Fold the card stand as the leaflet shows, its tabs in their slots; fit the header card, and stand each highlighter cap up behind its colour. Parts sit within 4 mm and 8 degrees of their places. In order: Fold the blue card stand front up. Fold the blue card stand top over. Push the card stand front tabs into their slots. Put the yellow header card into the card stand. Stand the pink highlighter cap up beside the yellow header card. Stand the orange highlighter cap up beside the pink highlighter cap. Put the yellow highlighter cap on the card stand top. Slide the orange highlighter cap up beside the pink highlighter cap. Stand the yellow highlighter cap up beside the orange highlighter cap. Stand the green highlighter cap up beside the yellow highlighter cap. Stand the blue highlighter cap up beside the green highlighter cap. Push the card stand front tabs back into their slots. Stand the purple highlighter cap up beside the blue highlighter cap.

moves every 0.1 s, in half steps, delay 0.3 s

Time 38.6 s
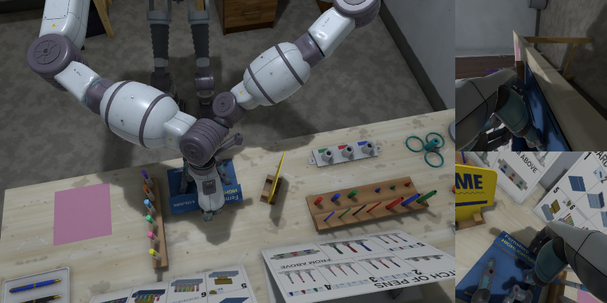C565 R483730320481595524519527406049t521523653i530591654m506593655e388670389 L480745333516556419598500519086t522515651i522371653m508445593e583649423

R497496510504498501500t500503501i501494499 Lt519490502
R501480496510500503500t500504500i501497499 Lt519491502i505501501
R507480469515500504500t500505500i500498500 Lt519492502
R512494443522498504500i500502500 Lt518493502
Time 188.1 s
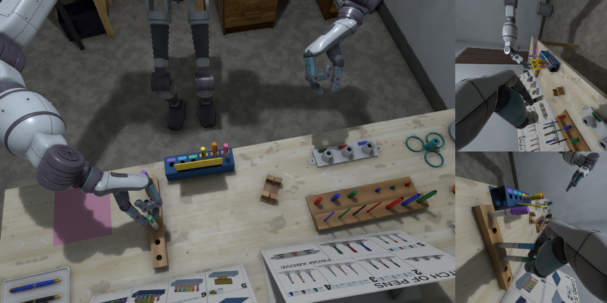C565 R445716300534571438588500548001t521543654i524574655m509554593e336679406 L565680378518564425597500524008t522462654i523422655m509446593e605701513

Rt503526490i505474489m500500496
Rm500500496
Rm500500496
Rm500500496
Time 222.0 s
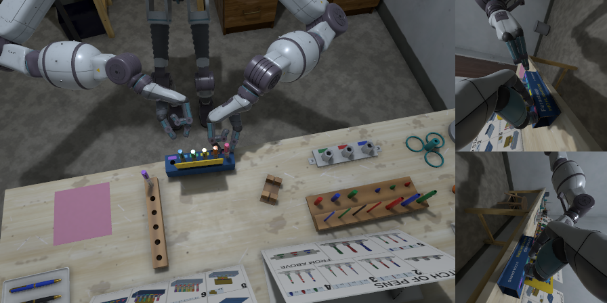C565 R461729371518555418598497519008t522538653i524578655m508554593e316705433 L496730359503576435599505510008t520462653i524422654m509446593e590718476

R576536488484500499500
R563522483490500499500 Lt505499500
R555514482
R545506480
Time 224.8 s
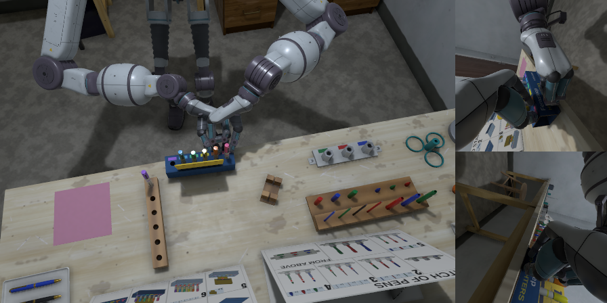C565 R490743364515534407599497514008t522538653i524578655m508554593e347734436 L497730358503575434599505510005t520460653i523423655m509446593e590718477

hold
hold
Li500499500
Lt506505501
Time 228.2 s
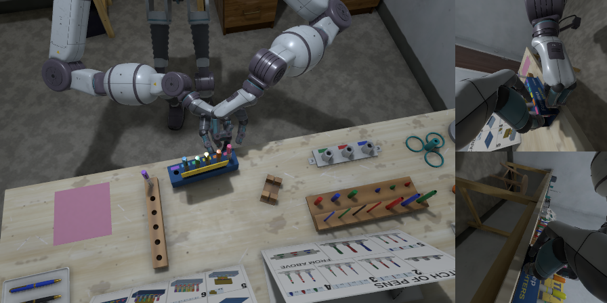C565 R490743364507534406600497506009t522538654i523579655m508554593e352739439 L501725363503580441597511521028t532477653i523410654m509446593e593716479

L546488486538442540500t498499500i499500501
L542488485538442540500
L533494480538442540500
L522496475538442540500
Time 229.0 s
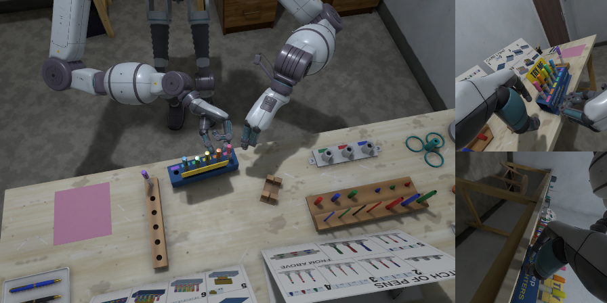C565 R490743364507534406600497506008t522538654i523578655m508554593e352739439 L516720360480597486539521589027t521475653i522409655m509446593e589722481

L491512464534446535500e446538462
L480522467531454530500
R500500500 L470528475521468521500
L463530483
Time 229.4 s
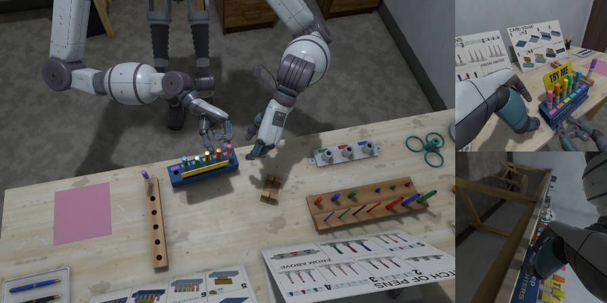C565 R490743364507534406600497506008t522538654i523578655m508554593e352739439 L515721354455589499497500600027t521475653i522409655m509446593e579729473

L461528491
L465526492
L474522495500500500500
L487512496
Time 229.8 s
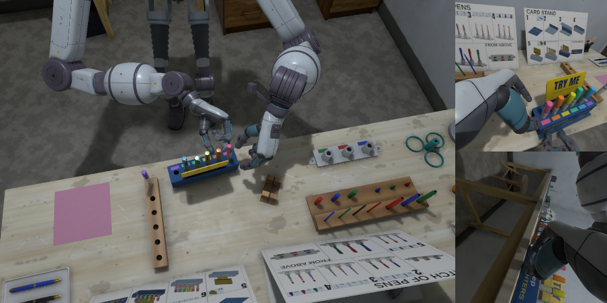C565 R490743364507534406600497506008t522538654i523578655m508554593e352739439 L509726349445583500480486597027t521475653i522409655m509446593e570736468

hold
hold
hold
R504500501500488500500 L501502498500506500500t500496500i501505500
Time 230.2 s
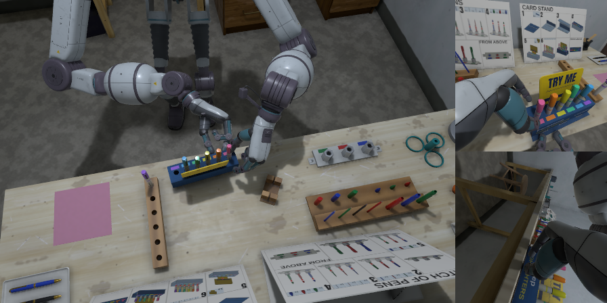C565 R490743364507534406600497506008t522538654i523578655m508554593e352739439 L504729348445583500480486597027t521475653i522409655m509446593e567738467

R508502502500476500500 L499502496499512502500t500495500i501506500
R506502502500470500500 L500502494499516504500t500497499i500504499
R506504502500472500500 L498502493499514504500t501491498i501509498m500500497
R505500497500482500500 L499506498t500501500i500501500m499500500
R506500493 L497512503500504500500t500497500i500504500m500500499
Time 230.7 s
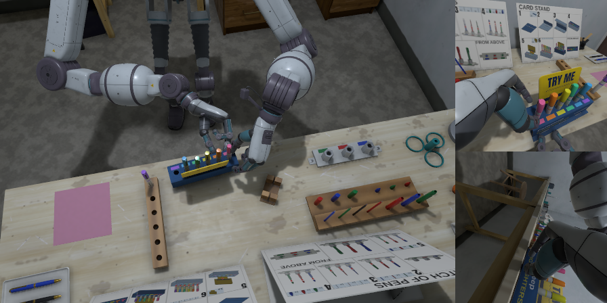C565 R492743364516534407599497516008t522538654i523578655m508554593e349736437 L504730348444583503485486598021t521471653i523414655m509446593e568737466

R504500493502496501500 L496512507t500494499i501506499m500500496
R502502494 L496508505t499501500i499497500m500500501
R500502494 L496508505t498503501i499495501
Li499493501m500500503
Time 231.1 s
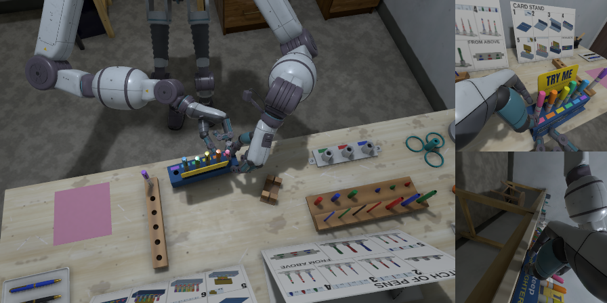C565 R493743364525534409597497526008t522538654i523578655m508554593e345729432 L504731348444582506491486599015t523468653i523418654m509446592e568737466

R501500496 L497510503t498505501
R501500496 L495510505t497506502i500499500
Lt497507502
Lt496508502
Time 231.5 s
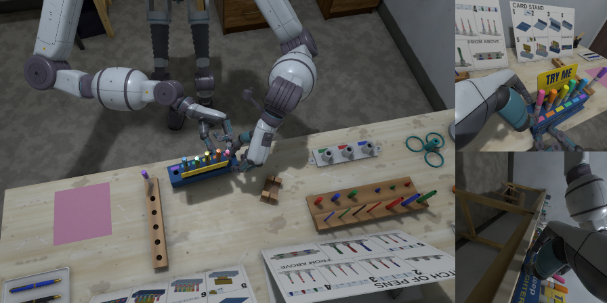C565 R494743363526534410596497527008t522538654i523578655m508554593e345728431 L504731348444582506491486599015t523466652i522414655m509446593e568737466

L498510501t496508501
Rt499500500 Lt496508501
Rt499500499 Lt495509501
Lt495509500
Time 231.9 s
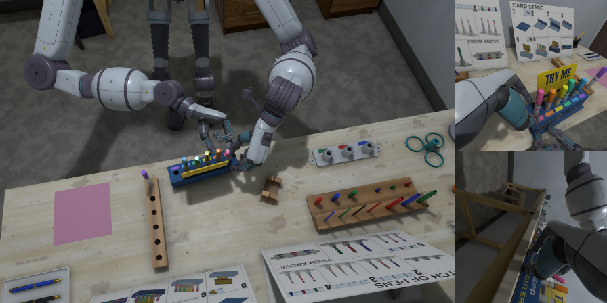C565 R494743363526534410596497527008t522538654i524578655m508554593e345727430 L504731349444582506491486599016t523467653i523414655m509446593e568737467

hold
Lt494509500
Rt500500501 L498510501504500501500t494509501
L498514499513500504500
L498514499517500505500t494509501
L497514503t494510501
R501500496 L496510507
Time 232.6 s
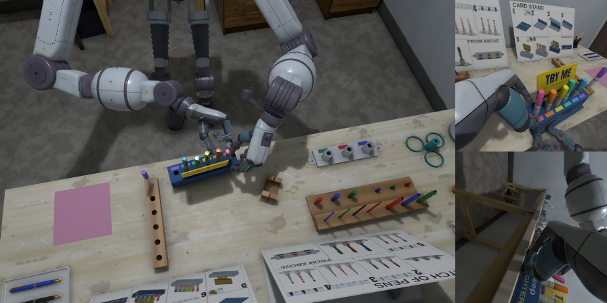C565 R494743363526534410596497527008t521538653i524578655m508554593e344727430 L504731349443582507491485598018t523468653i523414655m509446593e568737466

L497510510t494510501
R502502494 L495512509i500501500
R502502492 L495512509t493510501
Rt501500499i499500500
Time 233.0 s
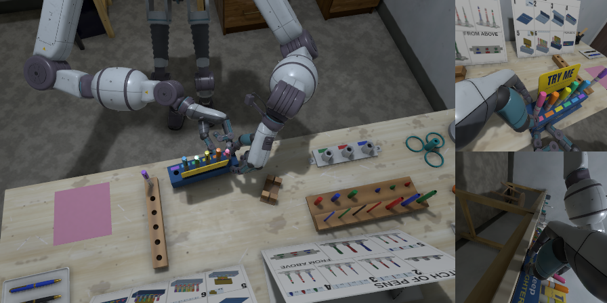C565 R494743363526534410596497527008t521538654i524578655m508554593e345727430 L503731349441580513491477597018t522469653i523414655m509446593e567736463

Lt494509501
Rt501501499 Lt499500500
Ri499501500 Lt504491499i501508499m500500499
Ri499502500 Lt504486498i501512498m500501496
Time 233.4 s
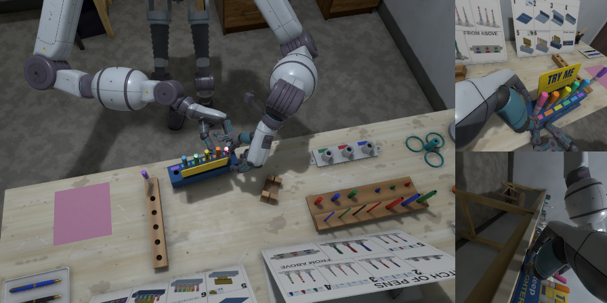C565 R494743363526534410596497527008t521538654i524577655m508554593e345727430 L503731350441580513491477597026t519475654i522411655m509446593e568736464

Lt504483497i502516497
Rt500499500i500501500 Lt504476494i504524494m500500496
Rt500502500i500497500m500500498 Lt504470492i504530491m500500496
R500500494t500506499i501493499m501499496 Li504531491m500500496
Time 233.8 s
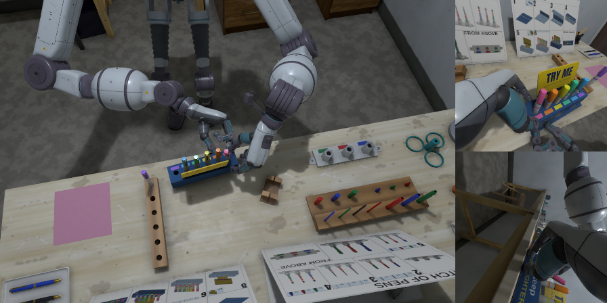C565 R494743363526534410596497527007t522539653i524577654m508554593e345727430 L503732350441580512491478597025t519474654i522410655m509446591e568736465

Rt500508498i501492498 L497506503t504469492m500500496
R500502492t499498501i499503500m500500502 L499508504m500500496
Rt499494502m500500503 Li505529492m500500496
R502502494t499493502i499507502m500501502
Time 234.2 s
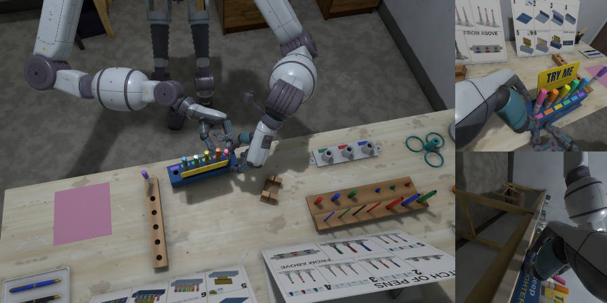C565 R494743363526534410596497527004t522541652i524575654m508554591e345727430 L503732350441580513491478597024t519474654i522411655m509446586e568736465

Rt499492502i499506502m500501501 L496510505m500499497
Rt499492502
Ri499506501
Rt499493501i499506501
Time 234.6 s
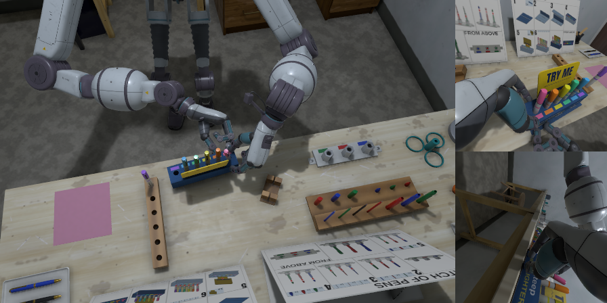C565 R494743363526534410596497527002t522542652i524575654m509554593e345727430 L503732350441580512491478597024t520473654i523411655m509446581e568736465

Ri499506501
hold
R501502490i499506501
hold
R503502488 L496510507
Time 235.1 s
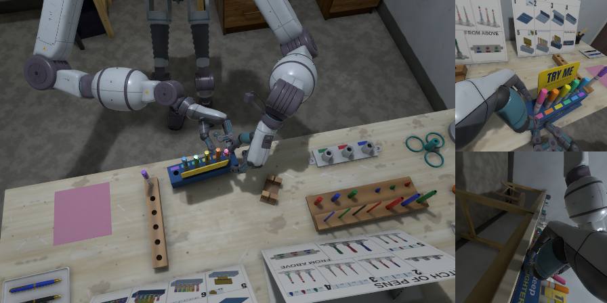C565 R494743363526534410596497527007t522538653i524577654m509555593e345727430 L503732350441580512490478597025t520473654i523411655m509445579e568736465

Rt498495501i499506502
L493510509
R502502486
Ri499508502 L493512509
R502502486t499497501
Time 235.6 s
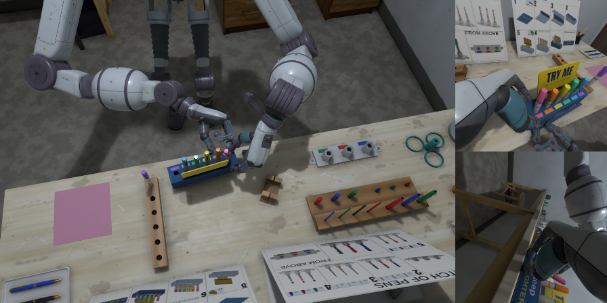C565 R494743363526534410596497527008t522537653i524577655m509555593e345727430 L503732350441580512490478597024t520472654i523410655m509445579e568737465

L494512507t503472492m500499499
Rt498497501
Ri498509501
Rt498497500
Rt498497500 L494514507506502502500
Ri499509501 L493516509510502503500
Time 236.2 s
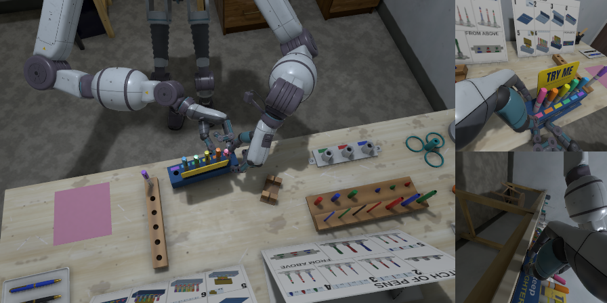C565 R494743363526534410596497527008t521537654i524577655m509555593e345727430 L503732350441580512490479597024t520471654i523409655m509444578e568737465

Rt498498500
R504502485 L491516510
L490516512
R504500485 L490516512
Ri498508502 L490516512
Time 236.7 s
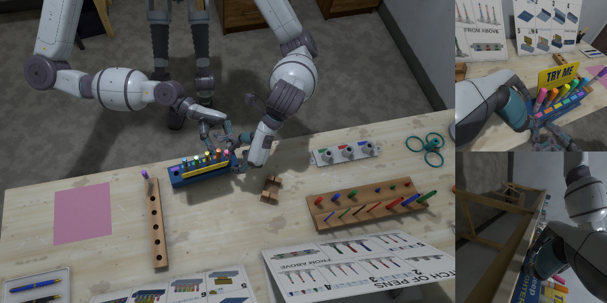C565 R494743363526534410596497527008t521538653i523578654m509555593e345727430 L503732350440579514490476597024t520471654i523408655m509444578e568736465

hold
hold
R503500488t498499501 L495516505
R502500494i498509502 L496514501
R501500498 L497512495
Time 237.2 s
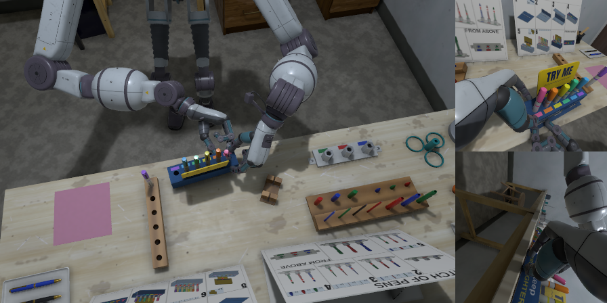C565 R494743363526534410596497527009t521537653i523578654m509555593e345727430 L503732351440579513490476597023t520470653i523407655m509444578e568737465

R500502500 L498510493
R500502500i499505501 L497510495t504471492
Rt501501500i500502501
Rt502502499i500499500 Li502527493
